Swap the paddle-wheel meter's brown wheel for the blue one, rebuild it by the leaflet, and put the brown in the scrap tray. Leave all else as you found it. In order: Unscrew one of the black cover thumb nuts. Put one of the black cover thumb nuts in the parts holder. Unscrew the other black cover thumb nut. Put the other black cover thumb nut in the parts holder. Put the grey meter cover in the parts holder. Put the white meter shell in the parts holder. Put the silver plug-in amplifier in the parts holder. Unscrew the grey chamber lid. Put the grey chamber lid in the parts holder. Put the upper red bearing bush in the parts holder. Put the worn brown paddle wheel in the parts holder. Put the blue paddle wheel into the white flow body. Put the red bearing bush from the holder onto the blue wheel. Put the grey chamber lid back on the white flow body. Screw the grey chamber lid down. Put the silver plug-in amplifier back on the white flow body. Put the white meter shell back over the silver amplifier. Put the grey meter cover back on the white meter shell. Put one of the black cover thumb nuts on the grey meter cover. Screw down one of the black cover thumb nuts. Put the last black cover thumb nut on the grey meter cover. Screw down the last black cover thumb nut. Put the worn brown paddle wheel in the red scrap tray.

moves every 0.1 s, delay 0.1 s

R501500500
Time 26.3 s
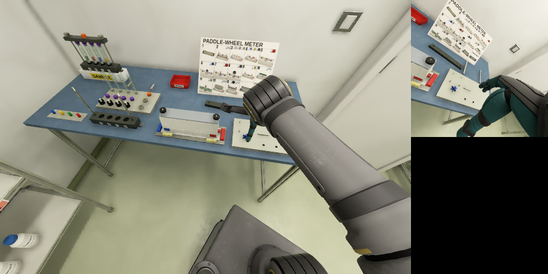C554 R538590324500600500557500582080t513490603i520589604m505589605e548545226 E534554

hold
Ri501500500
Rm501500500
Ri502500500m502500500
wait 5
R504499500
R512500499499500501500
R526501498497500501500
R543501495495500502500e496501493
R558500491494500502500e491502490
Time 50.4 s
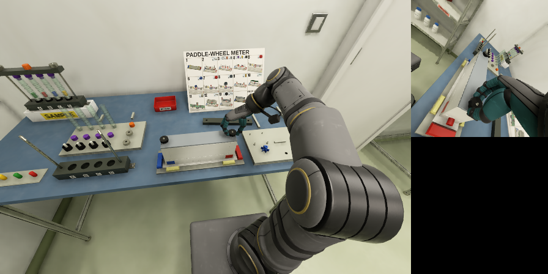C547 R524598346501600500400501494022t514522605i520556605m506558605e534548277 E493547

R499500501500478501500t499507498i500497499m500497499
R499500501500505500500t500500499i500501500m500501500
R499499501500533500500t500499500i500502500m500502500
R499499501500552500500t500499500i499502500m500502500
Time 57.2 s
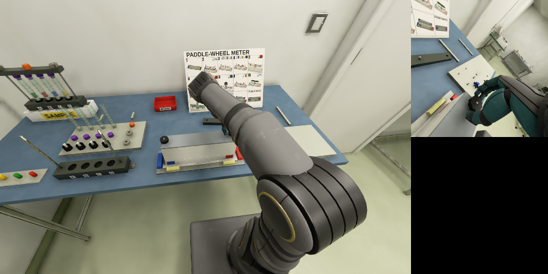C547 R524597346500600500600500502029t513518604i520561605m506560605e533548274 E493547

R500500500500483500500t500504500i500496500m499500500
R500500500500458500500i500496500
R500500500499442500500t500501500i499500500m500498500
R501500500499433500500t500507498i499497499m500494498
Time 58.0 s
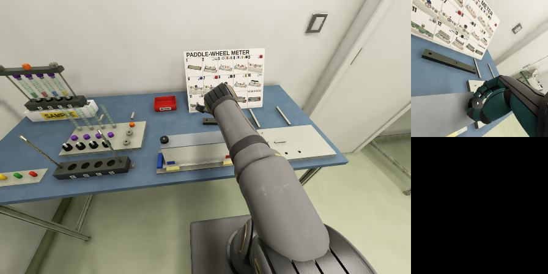C547 R524598346500600499551501586022t514522604i520557605m505558605e527551244 E493547

R501498501501431500500
R501499501501431500500
R501499501501430500500
R501499502500430500500
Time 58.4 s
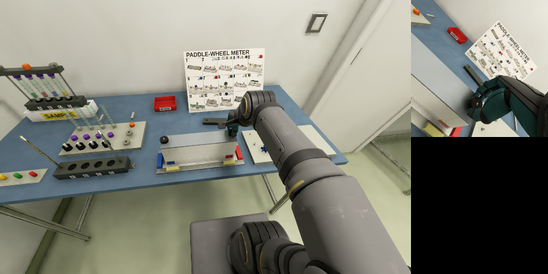C547 R524598346500600499472501596022t513522604i520556605m505557605e541550245 E493547

R501499502500430500500
R500499502500430500500
R500499502501430500500
R500499502501430500500
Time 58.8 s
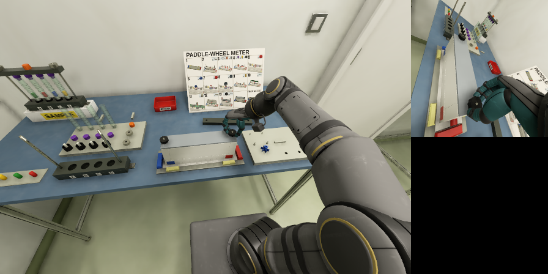C547 R524598346500600499411501545022t514522604i520556605m505557605e542547262 E493547

R500499501500433500500t499519494m500492497
R500500501499444500500
R500500500499458500500
R499500500499476500500
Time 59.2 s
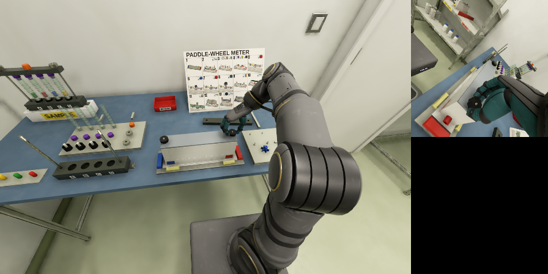C547 R524597346500600501405500469022t515522604i520556605m505556605e532549281 E493547

Rt497518494
hold
hold
R500500501500500500500
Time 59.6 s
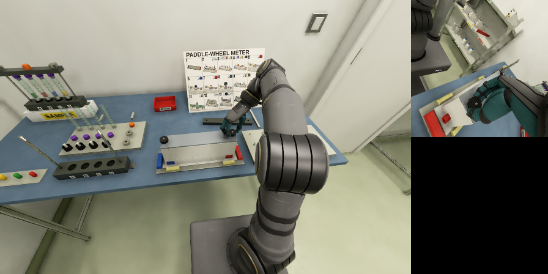C547 R524598346500600501408500460022t514521604i520556605m505556605e531550283 E493547

hold
hold
hold
R499500500498511499500t497514496i499495499m500494498
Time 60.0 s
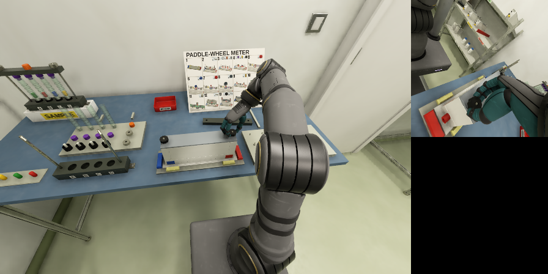C547 R524597347499600502409500460022t514521604i520556605m505556605e531550283 E493547

R499499500498524499500t499505499i500498499m500498499
R500499500498543500500t500499500i500501500m500501500
R500499500499557500500t501499500i500502500
R500500500499566500500t501499500i500502500m500502500
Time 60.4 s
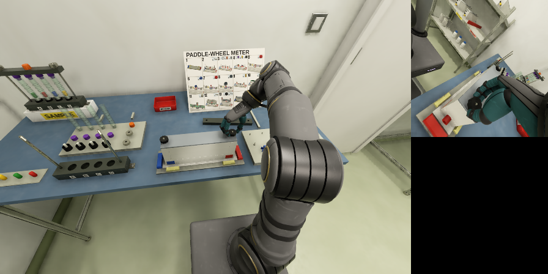C547 R524597346500600500401500490025t514519605i521557605m505557605e536548273 E493547

R501500499500569500500t501499500i500503500m500503500
R500500500500570500500t501496500i500505500m500506500
R500499500500570500500t500496500
R500499500501570500500t499497500
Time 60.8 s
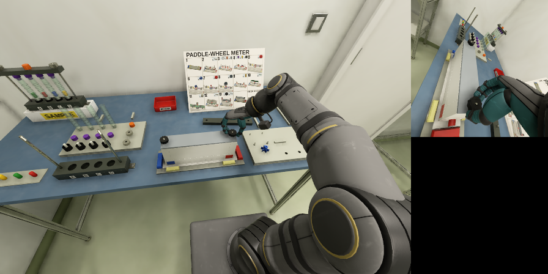C547 R524598346500600499424501564032t514516605i520561605m505561605e545549252 E493547

R501499500501570499500t499499500
R501499500501570499500
R500500501500570499500
R500500502500570499500
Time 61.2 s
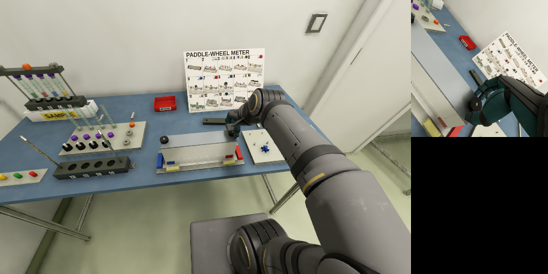C547 R524597346499600499495501600036t513515605i520563605m505563605e535551243 E493547

R501501502500570499500
R502500502500570499500
R502500501500570499500
R501500501500570499500
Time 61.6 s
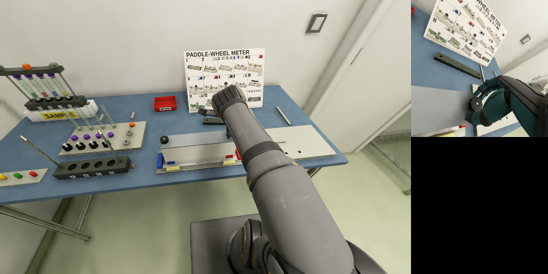C547 R524597346499600499570501572036t513515605i520563605m505563605e526549252 E493547

R501500501500568499500t499504500i500498500m500497500
R501499501500558499500t499506500i500496500m500495500
R502499501500543499500
R502500500499516499500t500505500i500496500m500495500
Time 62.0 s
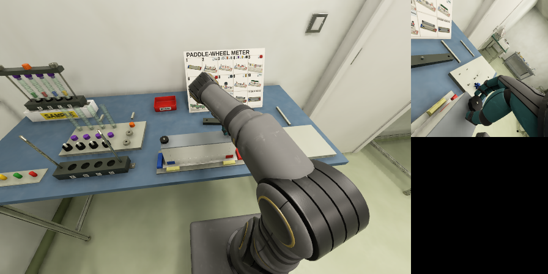C547 R524597346500600501600500499028t512519605i520560605m505560605e532548273 E493547

R501500500499489500500t500505500i500496500m500500499
R500500500499462500500t500505500i500496500m500501500
R500500500500444500500t500501500i499501500m500499500
R501500500500434500500t500507498i499497499m500494499
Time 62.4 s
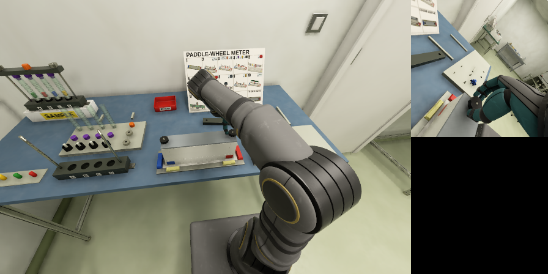C547 R524597346500600500598500519025t513521605i521558605m505560605e528547264 E493547

R501499500500431500500t501514495i499493498m500491497
R501499500501430500500t501519494i499490498m500490497
R501498501501430501500
R501498501501430501500
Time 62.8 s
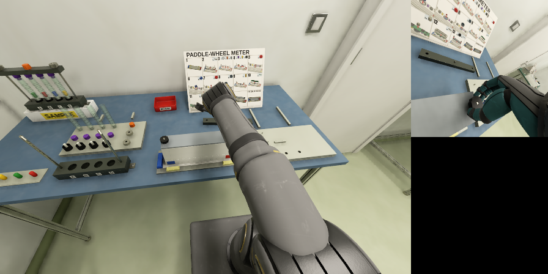C547 R524598346500600499546501589022t513523604i520557605m505558605e527551245 E493547

R501498501500431500500
R501499501501431500500
R501499502501431500500
R501499502500430500500
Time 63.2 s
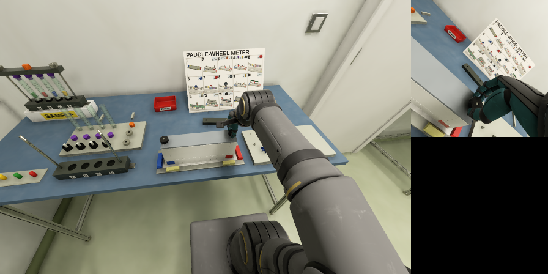C547 R524597346500600499476501597022t513522604i520557605m505558605e541550245 E493547

R501499502500430500500
R500499502500430500500
R500499502500430500500t499519494
R500499502500430500500
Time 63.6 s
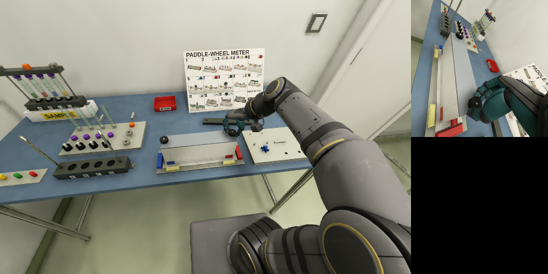C547 R524597346500600500408500540022t514522605i520556605m505557605e543548261 E493547

R499499501500432500500
R499500501500441501500
R499500501499456501500t499514496i499494499m500494498
R499500500499484500500t499505499i500498500m500498500
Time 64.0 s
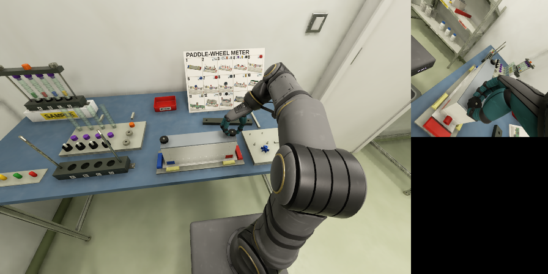C547 R524597346500600501403500476022t514522605i520557605m505557605e532549280 E493547

R499500500499511500500t500499500i500501500m500501500
R500500500499538499500t499499500i500501500m500502500
R500500500499555500500t499499500i500502500m500503500
R501500500499565500500t500499500i500503500m500503500
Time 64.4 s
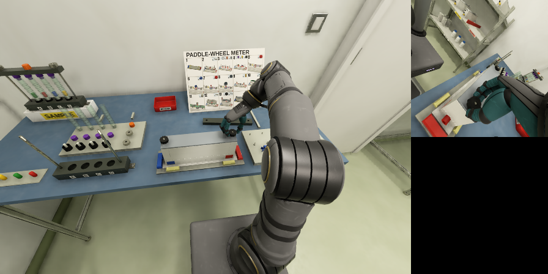C547 R524597347500600501400500490027t514519605i521558605m505558605e536548273 E493547

R500499499499569500500t500496500i500506500m500505500
R500499499500570500500t500496499i499505500
R500499500500570500500t499496499
R501499500501570500500t499499500
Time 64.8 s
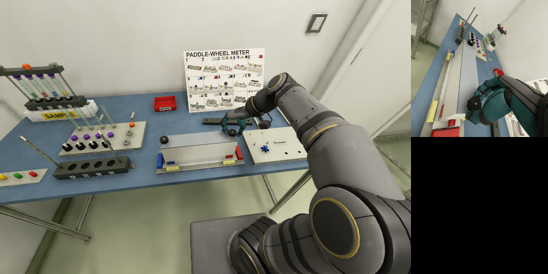C547 R524597346500600499424501564035t513515605i520563606m505563605e545549252 E493547

R501499500501570500500
R500499501501570499500
R500500501500570499500
R500500502500570499500
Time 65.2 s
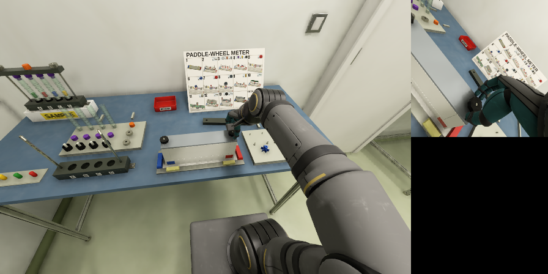C547 R524597346499600500495500600036t513515605i520564606m505564605e535551243 E493547

R501501501500570499500
R501500501500570499500
R502500501500570499500
R502500501500570499500
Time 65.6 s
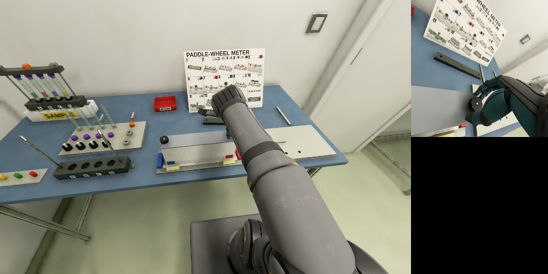C547 R524597346499600500570501572036t513515605i520564606m505564605e526549252 E493547

R502500501500568499500t500504500i500497500m500497500
R501499501500558499500t500506500i500494500m500495500
R501499501500545499500m500495500
R501500501499527500500t500506500i500494500m500495500
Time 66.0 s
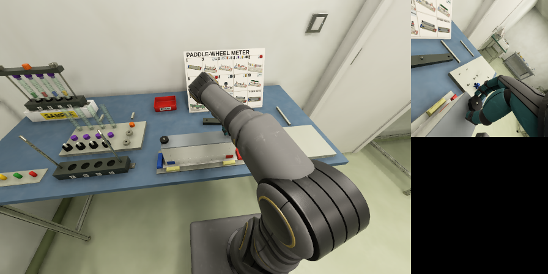C547 R524597346500600501600500505029t513519605i520560606m505561605e532548273 E493547

R501501500499513500500t500505500i500494500m500500499
Rt500503500i500499500
Rt501507498i500496499m500496499
Rt501514496i499493498m500491498
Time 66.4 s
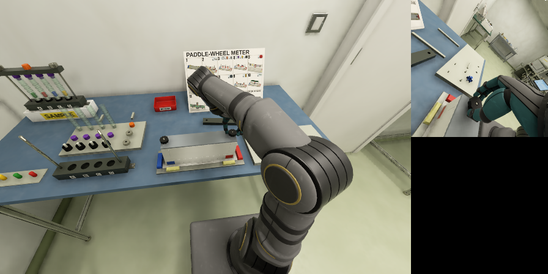C547 R524597346500600500599500487025t513521605i520558606m505560605e534548278 E493547

R501500500500498500500t502519494i498489497m499489497
R501500500500489500500
R501499500500476500500t502519494i498489497m499490497
R500499500500458500500
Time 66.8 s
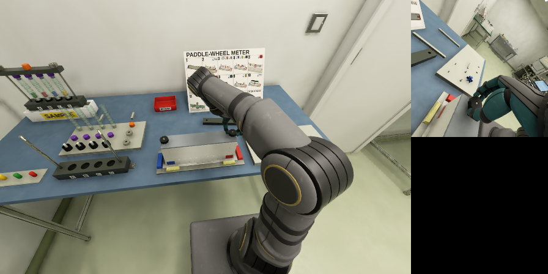C547 R524597346500600500600500494022t513522605i520557606m505558605e532548274 E493547

R500500500500444500500t501519494
R500500500500434500500
R500499500500431500500
R501499501500430501500
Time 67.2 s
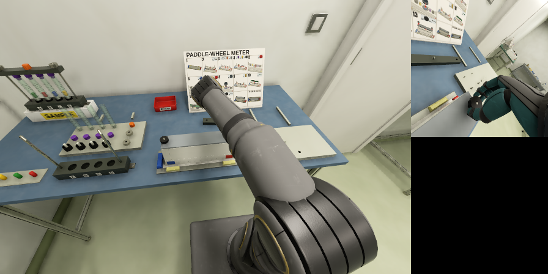C547 R524597346500600499584500555022t514523605i520557606m504558605e525549252 E493547

R501499501501430501500
R501500501501430501500t499519494m501491497
R501500501501430500500
R501500501500431500500
